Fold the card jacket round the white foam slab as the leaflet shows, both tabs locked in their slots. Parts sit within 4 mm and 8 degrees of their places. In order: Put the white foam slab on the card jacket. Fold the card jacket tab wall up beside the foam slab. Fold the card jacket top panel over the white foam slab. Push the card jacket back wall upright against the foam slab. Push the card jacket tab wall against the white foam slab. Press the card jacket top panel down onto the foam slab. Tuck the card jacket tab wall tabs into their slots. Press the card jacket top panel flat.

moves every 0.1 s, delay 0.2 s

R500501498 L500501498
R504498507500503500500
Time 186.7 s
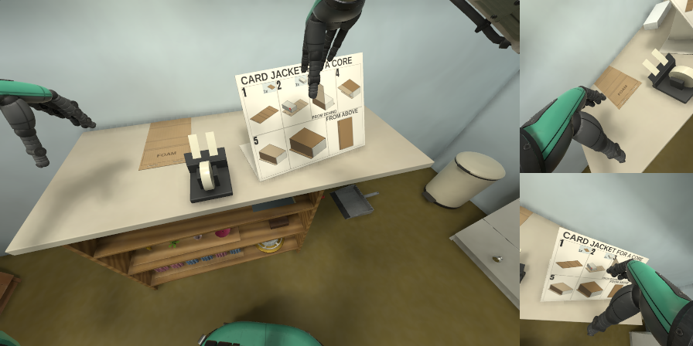C548 R526537344500600501508499600096t515488623i521606624m504606625r487607622l472604602e592527279 L407556321499600500492500400096t515512623i521394624m504394625r487393622l472396602e387572243

R511495521500507500500
R517492533500511500500
R521490540500514500500
R522489542500516500500
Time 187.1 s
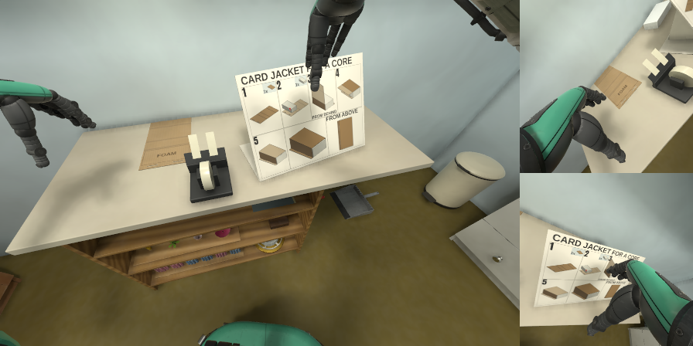C548 R531535353500600500518500598096t515488623i521606624m504606625r487607622l472604602e589524281 L407556321499600500492500400096t515512623i521394624m504394625r487393622l472396602e387571243

R523489542501516500500
R520490537501514499500
R517492530501511499500
R511495518501507500500
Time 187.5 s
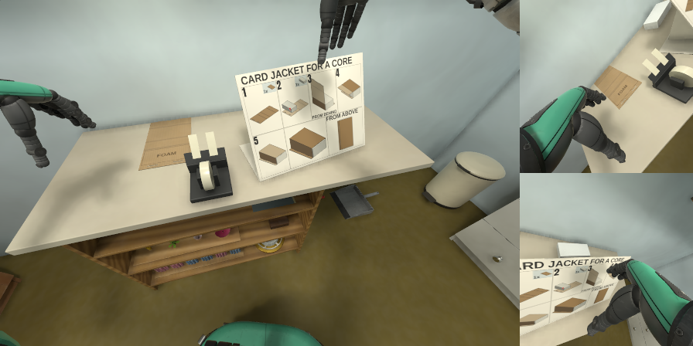C548 R540531371500600499539501592096t515488623i521606624m504606625r487607622l472604602e577517284 L407556321499600500492500400096t515512623i521394624m504394625r487393622l472396602e387571243

R505498506502503500500
hold
hold
hold
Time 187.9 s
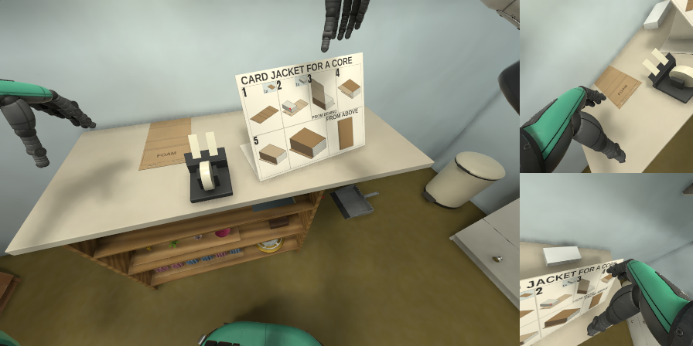C548 R543529377500600500545500590096t515488623i521606624m504606625r487607622l472604602e572515284 L407556321499600500492500400096t515512623i521394624m504394625r487393622l472396602e387571243

hold
hold
R500502496
hold
R500501496
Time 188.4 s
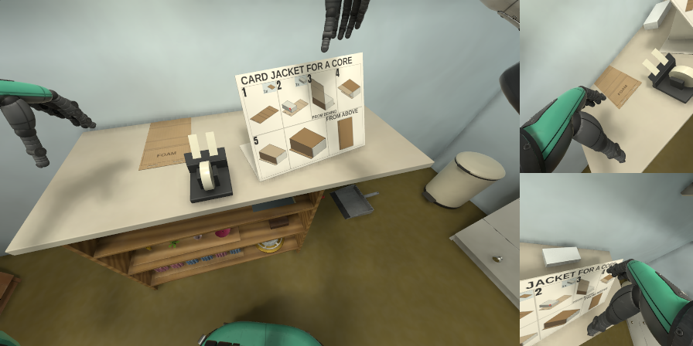C548 R543529376500600500545500590096t515488623i521606624m504606625r487607622l472604602e573515284 L407556321500600500492500400096t515512623i521394624m504394625r487393622l472396602e387571243

hold
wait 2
B504500500
B509499499
B515499499
